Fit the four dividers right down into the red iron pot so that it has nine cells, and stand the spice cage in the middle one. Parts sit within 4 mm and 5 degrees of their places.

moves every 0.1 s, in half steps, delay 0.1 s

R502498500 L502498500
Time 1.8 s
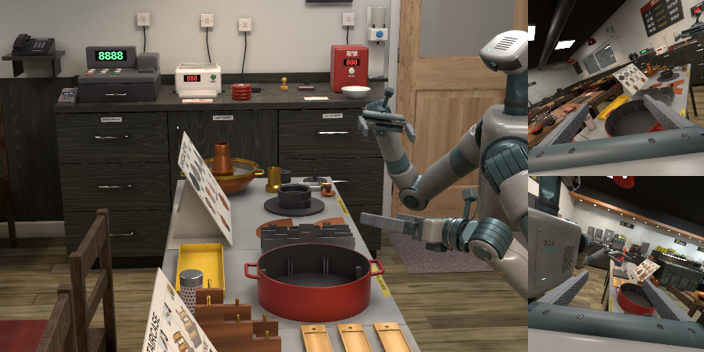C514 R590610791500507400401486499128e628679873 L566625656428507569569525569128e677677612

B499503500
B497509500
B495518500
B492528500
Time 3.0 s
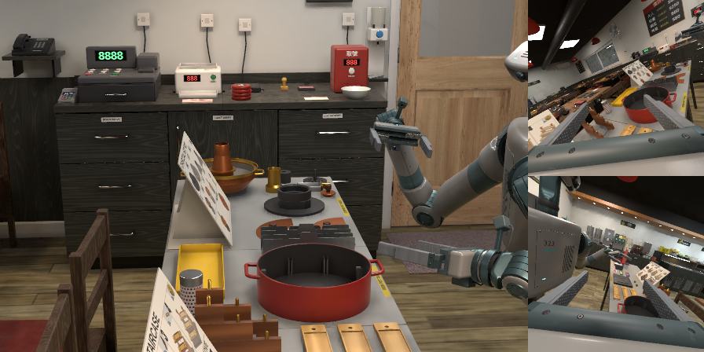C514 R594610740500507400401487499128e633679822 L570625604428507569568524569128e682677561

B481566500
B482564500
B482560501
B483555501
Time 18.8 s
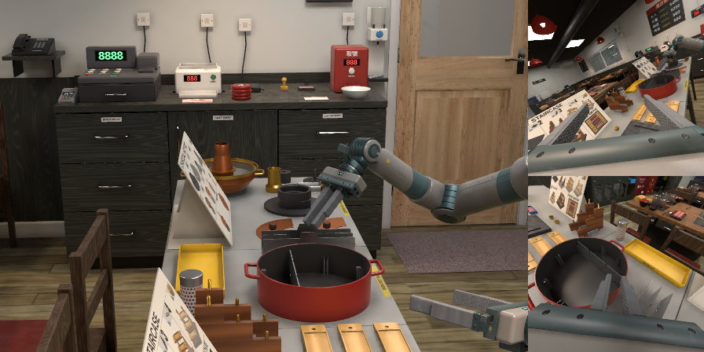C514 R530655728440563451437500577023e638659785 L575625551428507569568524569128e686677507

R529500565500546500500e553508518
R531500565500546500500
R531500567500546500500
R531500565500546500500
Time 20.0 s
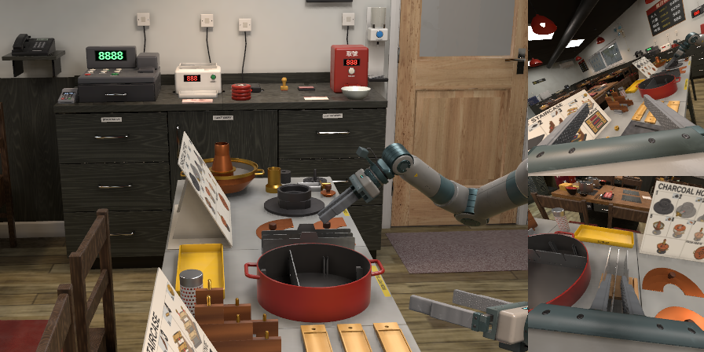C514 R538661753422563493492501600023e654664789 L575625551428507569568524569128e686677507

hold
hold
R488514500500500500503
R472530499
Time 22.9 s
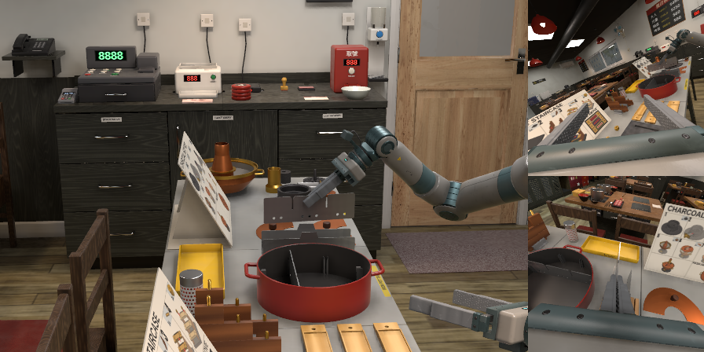C514 R527647744424562481475499597003e638657787 L575625551428507569568524569128e686677507

R517496433500452500500
R517496433498452502500
R519496433498452502500
R519496433500454502500
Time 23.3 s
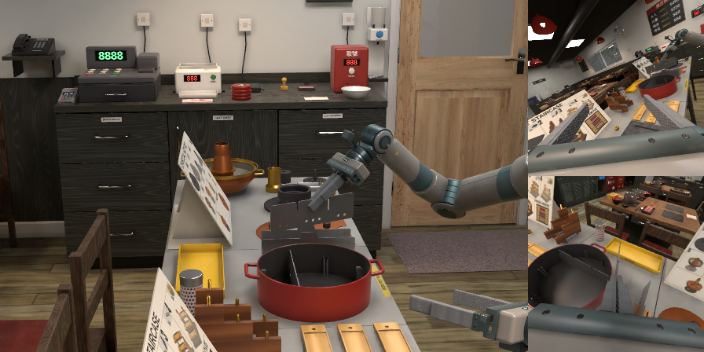C514 R529647734432563463452500588003e637656787 L575625551428507569568524569128e686677508

R519496435500454500500e469502481
R521498435500454500500
R521500437500452500500
R521500437500452500500
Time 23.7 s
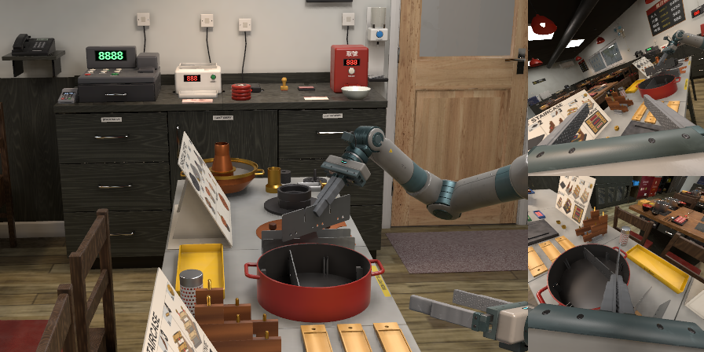C514 R532647723445562445429500571003e633656784 L575625551428507569568524569128e686677508

R521498437500452500500
R523500437500454500500
R523500437500454502500
R522502439500454500500
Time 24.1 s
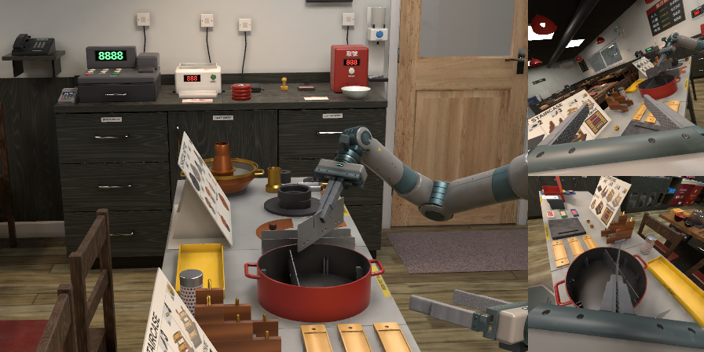C514 R536647712463563432412500548003e625656780 L575625551428507569568524569128e686677508

R522500441500452500500
R522500441500452500500
R522500441500454502500
R522502445500456502500
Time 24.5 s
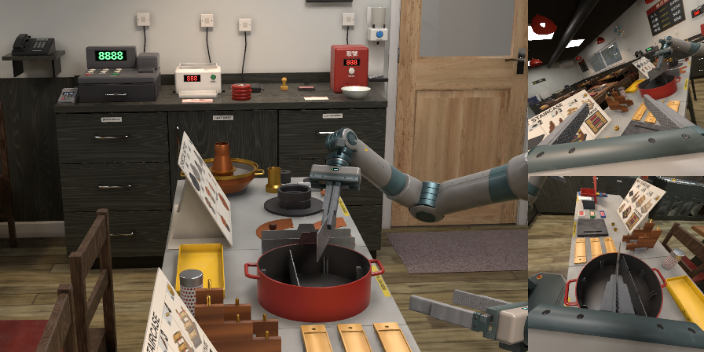C514 R540648700486563423402500518003e615654772 L575625551428507569568524569128e686677508

R522504451500460500500
R517516463500470500500
R511526476500480500500
R506528488
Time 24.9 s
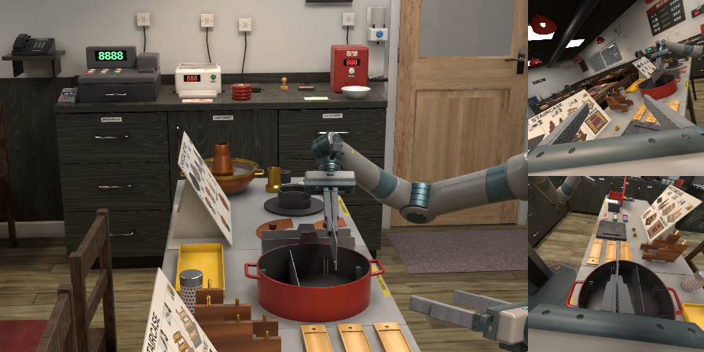C514 R543650692503563422400500496003e609653766 L575625551428507569568524569128e686677508

R506522496
R504512500
hold
hold
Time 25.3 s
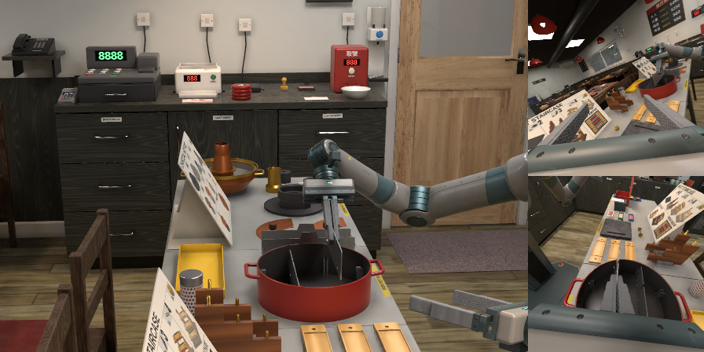C514 R543654691506563422400500493003e609655765 L575625551428507569568524569128e686677508

hold
R502518502500498500500
R502538502e506524490
R502554502498498498500
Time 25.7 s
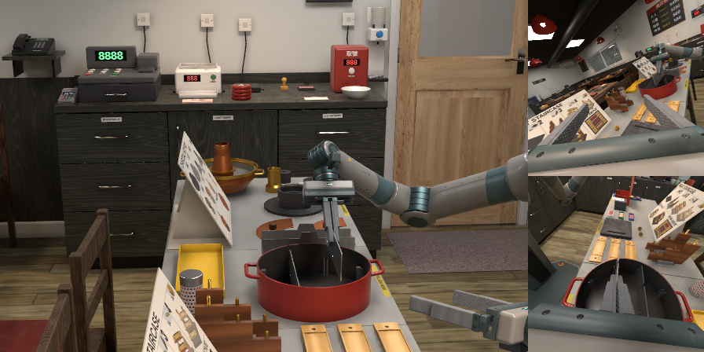C514 R543656691506563422400500492003e609655765 L575625551428507569568524569128e686677508

R502554502
R502546502
R504540502
R502540502
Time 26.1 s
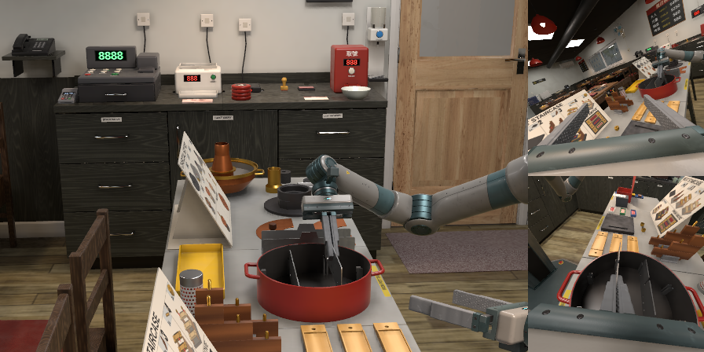C514 R543665691507562422400501491003e612661764 L575625551428507569568524569128e686677507

R502548502
R502550502
R502546500
R502536500
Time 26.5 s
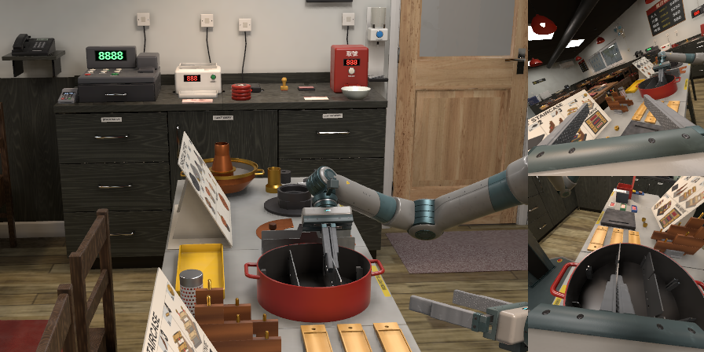C514 R543674691507562422400501492003e614664763 L575625551428507569568524569128e686677507

R502526500
R502514502
hold
hold
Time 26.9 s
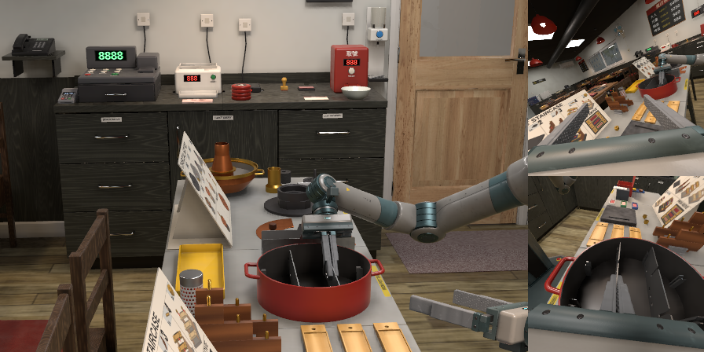C514 R543678691507562422400500492003e615666763 L575625551428507569568524569128e686677507

hold
R502498502
hold
hold
hold
R502496502
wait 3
R502498500500500500515
R502498500500500500514
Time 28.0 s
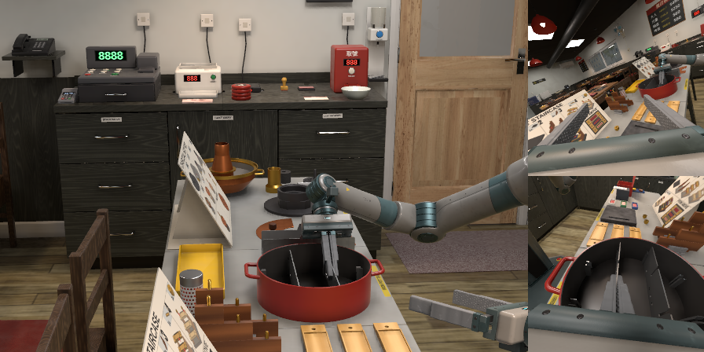C514 R543678691507562422400501492003e615666763 L575625551428507569568524569128e686677507

hold
hold
R502494502
R502476506
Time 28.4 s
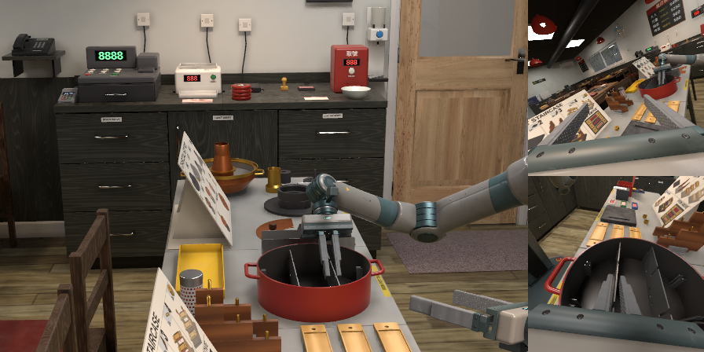C514 R543678691507562422400501492017e615666763 L575625551428507569568524569128e686677507

R502450512500500502506
R501416520500504502500
R499398530500510502500
R498414544500522500500
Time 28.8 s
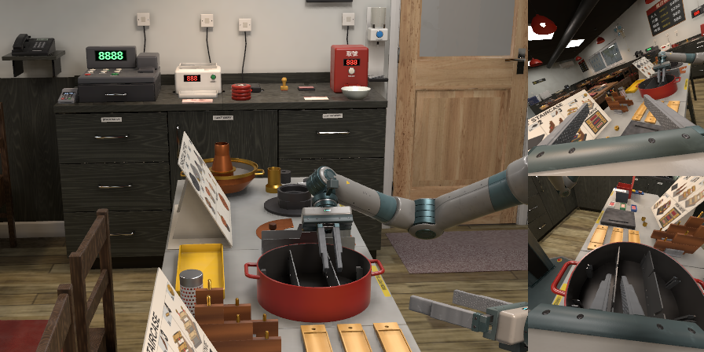C514 R543669693505562422400500493023e614661766 L575625551428507569568524569128e686677508

R496444558500534500500
R493470564500544500500
R493482566498546500500
R493486566498546500500
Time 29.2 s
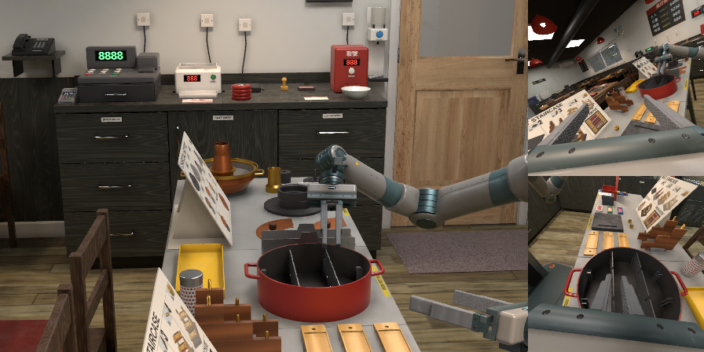C514 R542659701492563422400500510023e619659772 L575625551428507569568524569128e686677507

R493488568498546500500e562510540
R493488568500548500500e561508536
R493488568500548500500
R495486568500546502500
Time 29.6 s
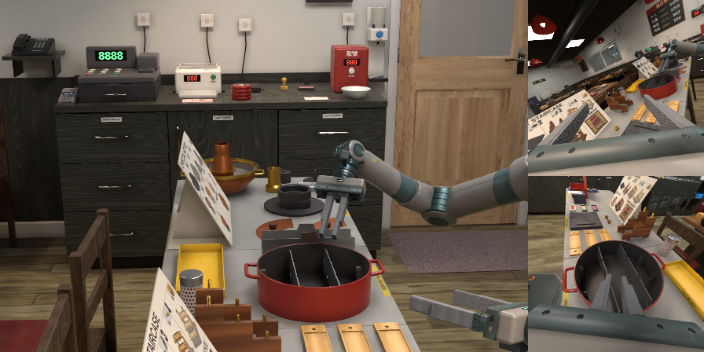C514 R540658713471562427407500537023e629660780 L575625551428507569568524569128e686677507

R495488570500546502500
R497490570500546500500
R499492570500548500500
R501494570500548500500
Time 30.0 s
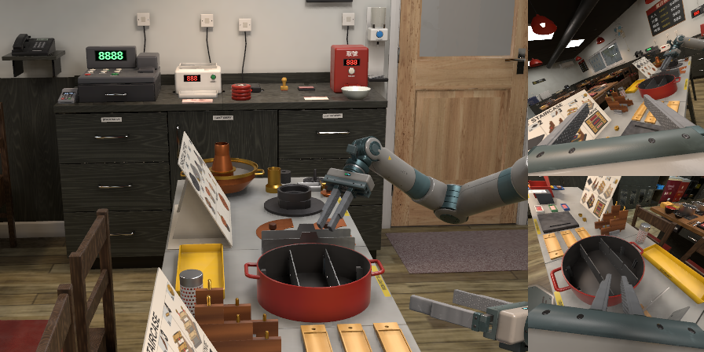C514 R539656724452562438421500561023e640660786 L575625551428507569568524569128e686677507

R501498572500546502500
R503498572500546502500
R505500572500546500500
R505500572500548500500
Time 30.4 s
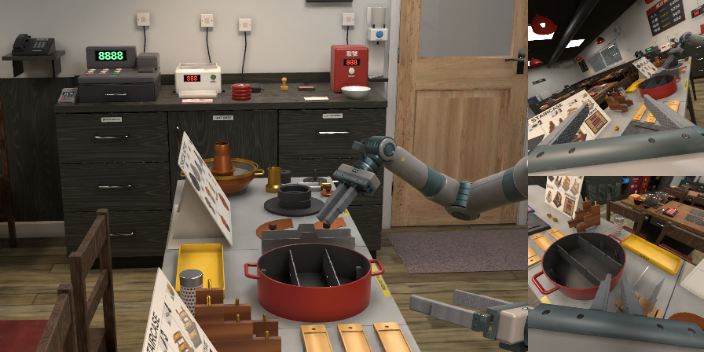C514 R539655738435562456444500583023e651659791 L575625551428507569568524569128e686677507

R505500572500548500500
R507500572500546500500e530506505
R507498572500546500500
R507500570500544500500
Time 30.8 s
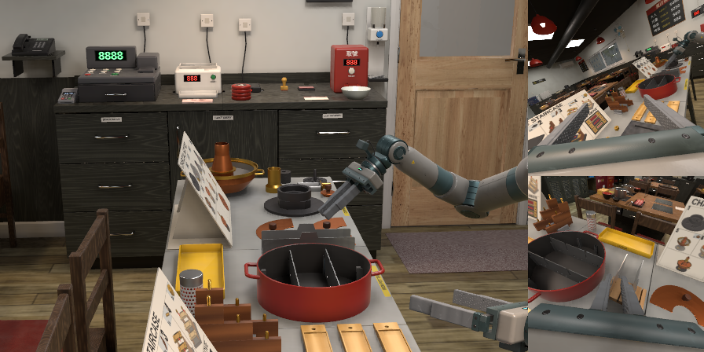C514 R540656751426562475469500595023e657659793 L575625551428507569568524569128e686677507

R506504562500540500500
R494514544500528500500
R485524525500518500500
R482526511
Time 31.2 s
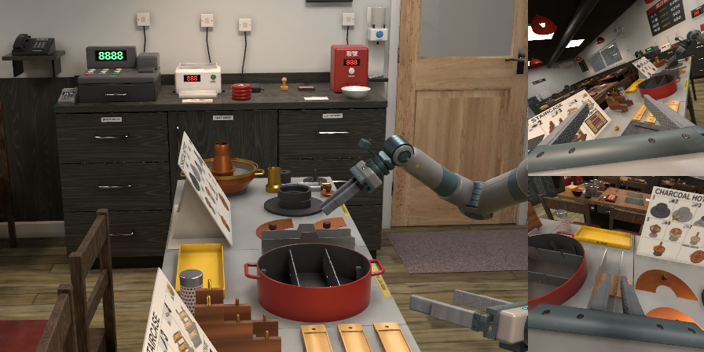C514 R539657760422562491489501599023e658661792 L575625551428507569568525569128e686677507

R486520503
hold
R498502500
hold
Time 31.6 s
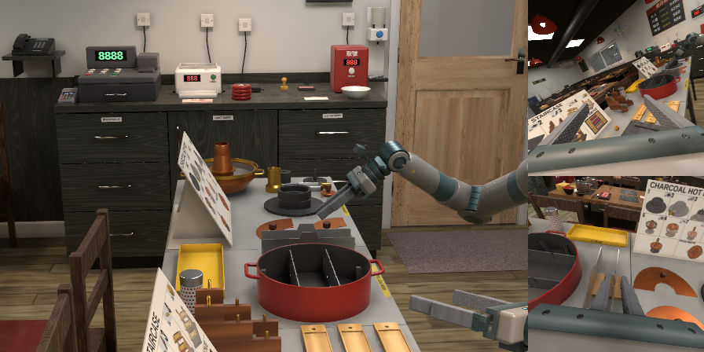C514 R537661761422562493492501600023e657662791 L575625551428507569568524569128e686677507

hold
R486512499502502502503
R470524499
R456538498502502500497
R452544498500500500492
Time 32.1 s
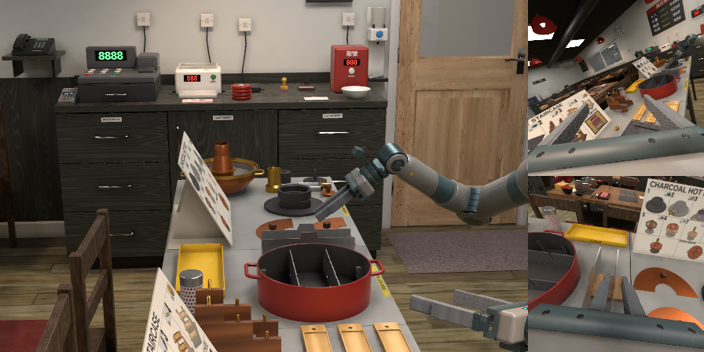C514 R535662761422562494493500600026e656664790 L575625551428507569568525569128e686677507

R460544498500500500500
R470540497
R480536499
R486532499
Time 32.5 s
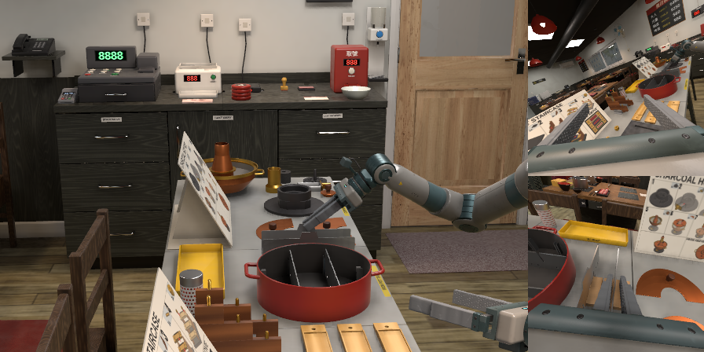C514 R527671761422562494493500600018e652668785 L575625551428507569568524569128e686677507

hold
R498510500500500500503
hold
R502500500500500500480
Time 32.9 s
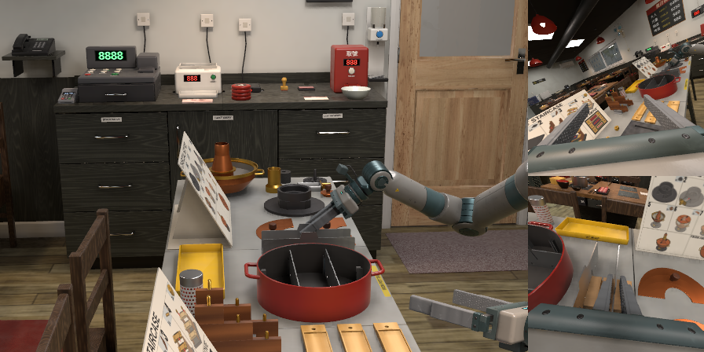C514 R525674761422562494493500600021e652669784 L575625551428507569568524569128e686677507

hold
hold
hold
R502494500
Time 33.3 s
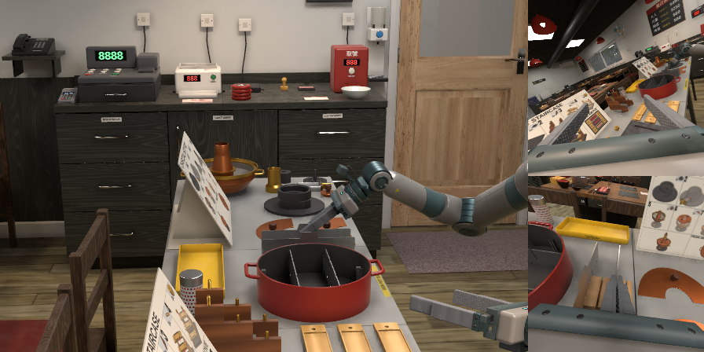C514 R525675761422562494493500600003e652670784 L575625551428507569568524569128e686677507

R502476500
R502450500
R502418500
R502394500
R504376500
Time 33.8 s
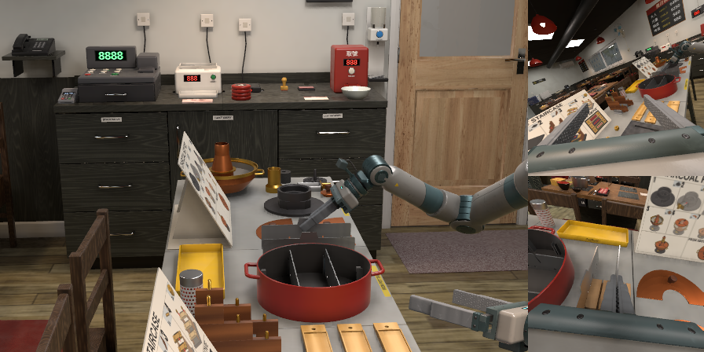C514 R525666761422563495493500600003e648665786 L575625551428507569568524569128e686677507

R504372490
R504396458500500502500
R503428420
R504464388
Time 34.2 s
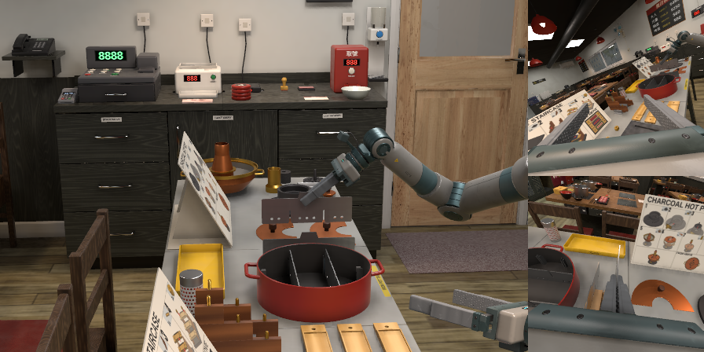C514 R526647757422562495493500600003e638657787 L575625551428507569568525569128e686677507

R505482374
R507496366
R507498364
R507500364
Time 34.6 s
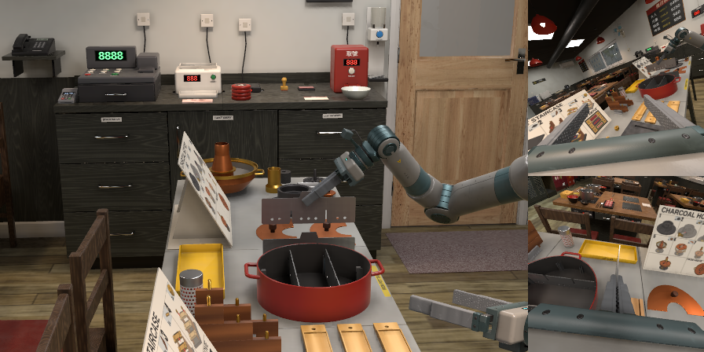C514 R526645736422562495493499600003e626660778 L575625551428507569568524569128e686677507

R507500364
R507502366e427506429
R505500366e428476449
R507500366e429448465
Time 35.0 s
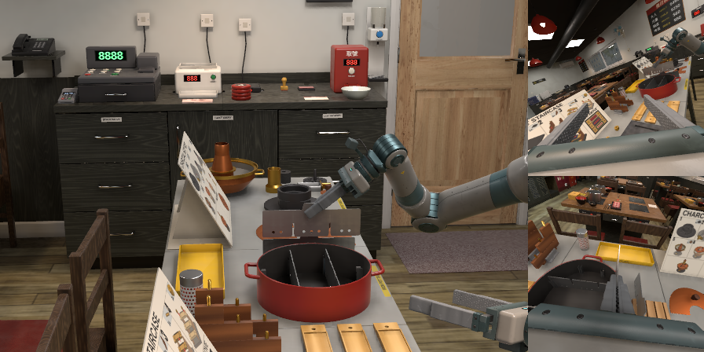C514 R527645716422562495493499600003e617661769 L575625551428507569568524569128e686677507

R507500368e429430473
R509500376498496500500e433428469
R508504388e439432468
R507516418e459448478
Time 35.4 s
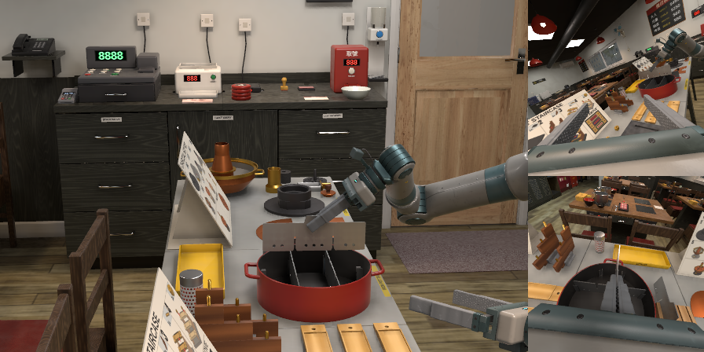C514 R528646690421562495493499600003e602649761 L575625551428507569568524569128e686677507

R504526450e478462493
R503528478e496484504
R502522494
R504512500500500500500
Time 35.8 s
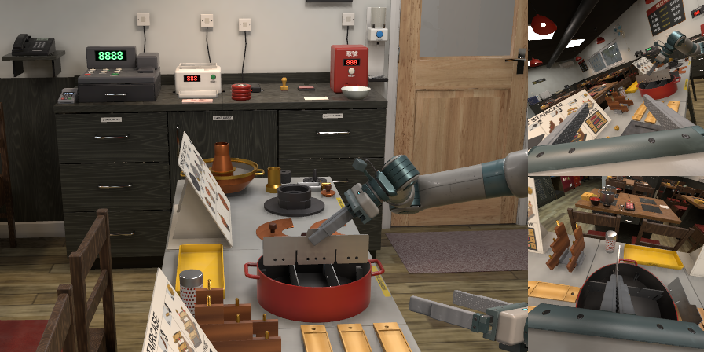C514 R528650681422562494492500600003e599645760 L575625551428507569568524569128e686677507

hold
hold
hold
R502496502
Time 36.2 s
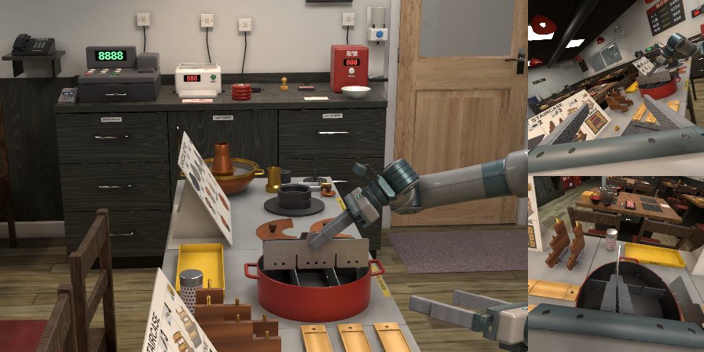C514 R528652681422562494492500600003e599645760 L575625551428507569568524569128e686677507

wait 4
R504496504
hold
hold
hold
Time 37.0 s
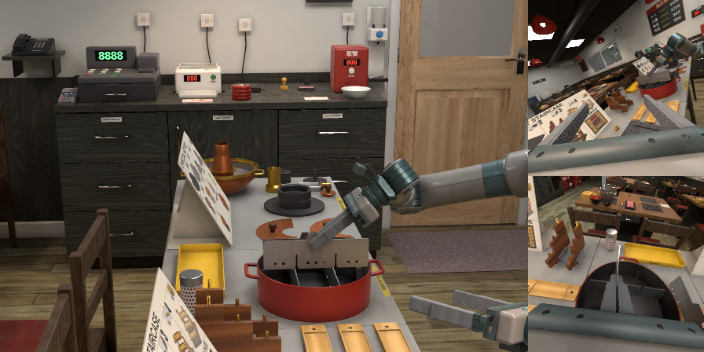C514 R528652681422562494492500600003e600645760 L575625551428507569568524569128e686677507

R502496500
hold
R504508500
R504530500
R506548500
R504554502
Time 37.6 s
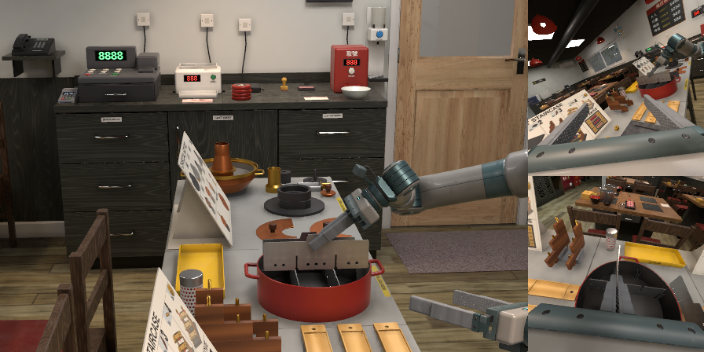C514 R528654681422562494492500600003e600646760 L575625551428507569568524569128e686677507

R504550502
R504542502
R504538500
R504538500
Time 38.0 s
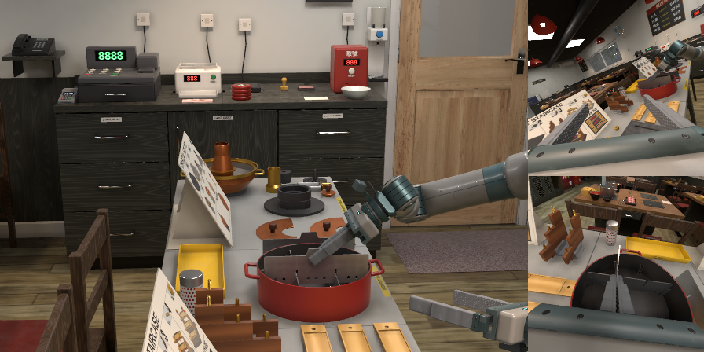C514 R528664681422562494492500600003e604653761 L575625551428507569568524569128e686677507

R502540500
R502544502
R504542502e518520505
R504534502e514516505
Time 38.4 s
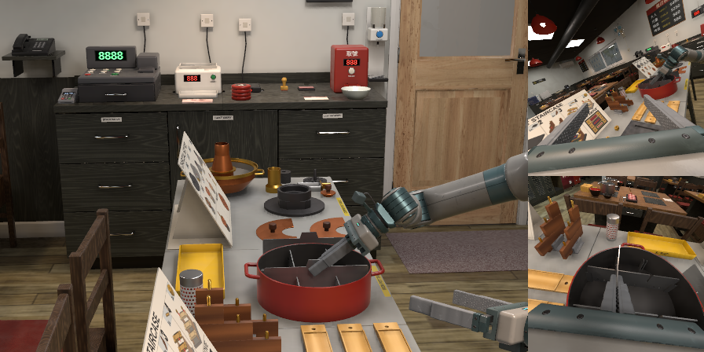C514 R528671681422562494492500600003e607658761 L575625551428507569568524569128e686677507

R504522502e510510502
R502510502e504506502
R502502500e502504500
Re500502500
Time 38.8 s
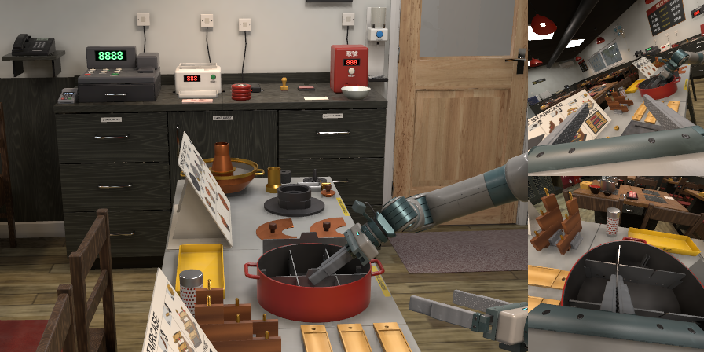C514 R528675681422562494492500600003e609659762 L575625551428507569568524569128e686677507

hold
hold
R502496502
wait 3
R502498500500500500514
hold
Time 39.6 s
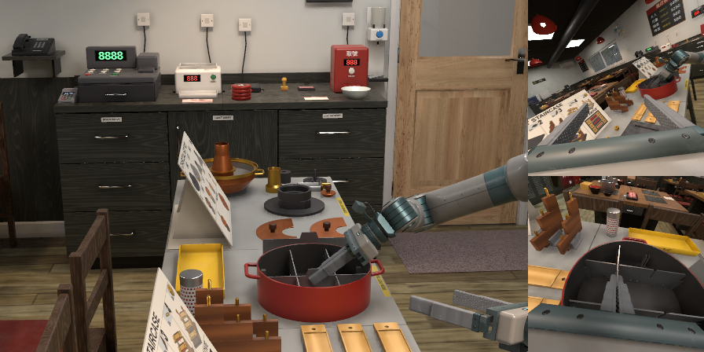C514 R528675681422562494492500600003e609659762 L575625551428507569568524569128e686677507

hold
hold
R502498502
R506480502
R512456504500500500506
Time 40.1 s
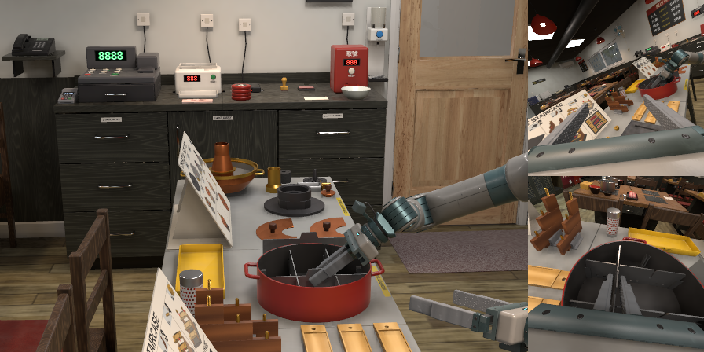C514 R528675681422562494492500600017e608658762 L575625551428507569568524569128e686677507

R519426517
R525410537
R527424571
R528450603e557456588
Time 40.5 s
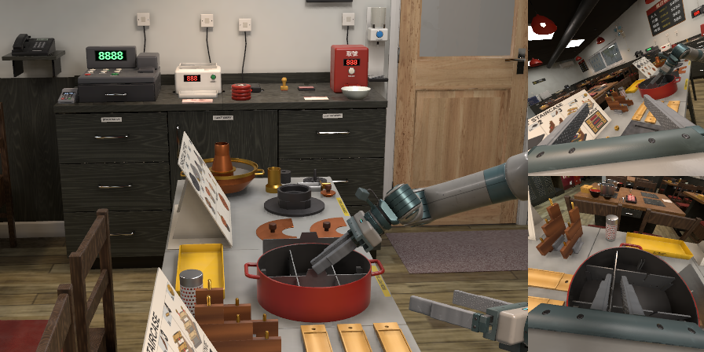C514 R531665684422562494492500600023e607654764 L575625551428507569568524569128e686677507

R527474627e588462606
R525484635e604464608
R525488635e614464603
R525488637e620460595
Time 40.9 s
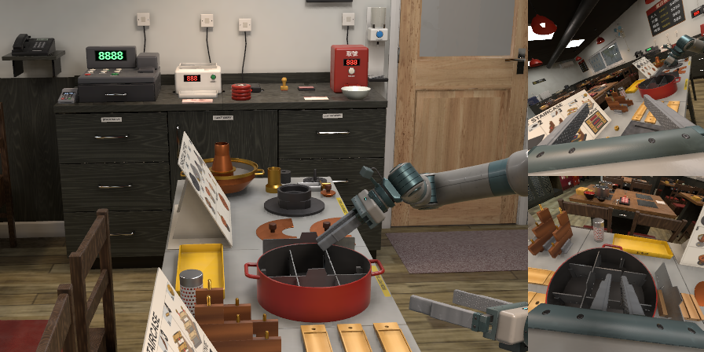C514 R535659703422562494492500600023e619647780 L575625551428507569568524569128e686677507

R525488637e625456587
R527490637e627452577
R523490629e618450565
R521492619
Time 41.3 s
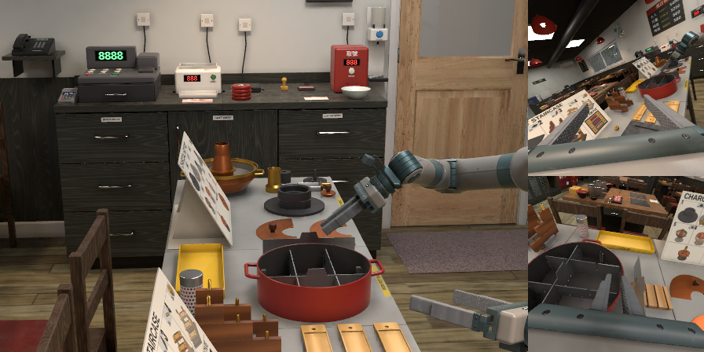C514 R539657729422562494492500600023e645637798 L575625551428507569568524569128e686677508

R508502590
R494514562
R485522529
R485522513
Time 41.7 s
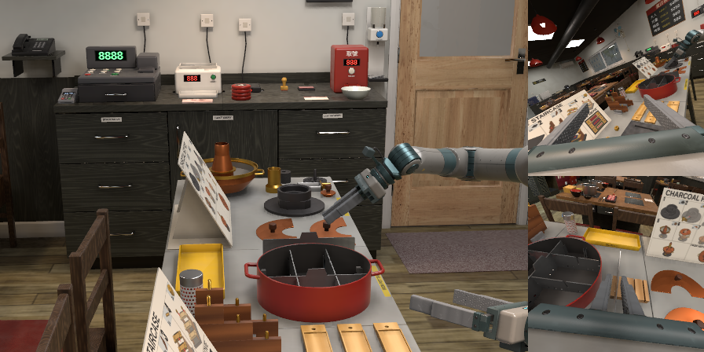C514 R540657743422562494492500600023e655634802 L575625551428507569568525569128e686677507

R492512504
hold
hold
hold
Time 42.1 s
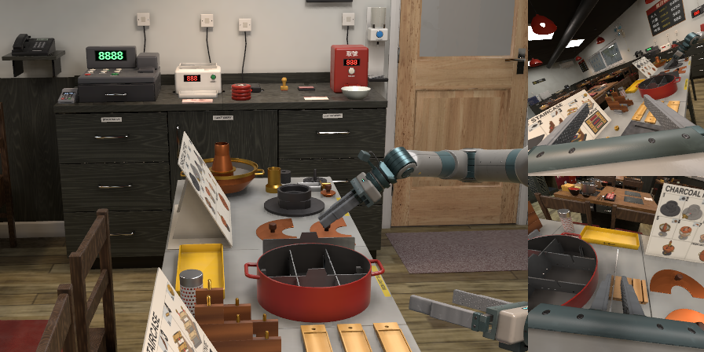C514 R538660745422562494492500600023e655635802 L575625551428507569568524569128e686677507

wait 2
R500498498
R500498496
hold
R502498498
hold
